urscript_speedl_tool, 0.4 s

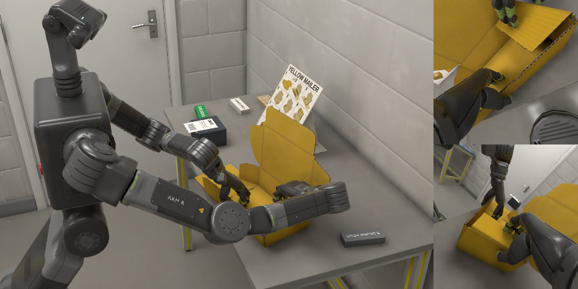R 170 919 1156, -20 93 31, -51 -37 78, 52, tips 14 12 124, 21 78 126, 4 80 125, -12 74 122, -27 76 109. L 9 975 1244, -16 98 -6, -91 -17 -38, 50, tips 17 -40 123, 21 -102 125, 5 -108 125, -13 -103 121, -28 -102 104. Base. Camera 1802, -1 51 86, 100 3 0

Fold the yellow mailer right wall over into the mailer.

speedl(in_tool([0.001, 0.006, 0.001, 0.00, 0.00, 0.00]), a=5) # right
rq_move(155) # right
set_thumb([0.000, 0.000, 0.000]) # right
set_index([0.000, 0.000, 0.000]) # right
set_middle([0.000, 0.000, 0.000]) # right
set_ring([0.000, 0.000, 0.000]) # right
set_little([0.000, 0.000, 0.000]) # right
speedl(in_tool([0.000, -0.002, 0.023, 0.00, 0.00, 0.00]), a=5) # left
rq_move(129) # left
set_thumb([0.003, -0.014, -0.009]) # left
set_index([0.000, 0.000, 0.000]) # left
set_middle([0.000, -0.004, -0.002]) # left
set_ring([0.000, 0.000, 0.000]) # left
set_little([0.000, 0.000, 0.000]) # left
set_base([0.000, 0.000, 0.000])
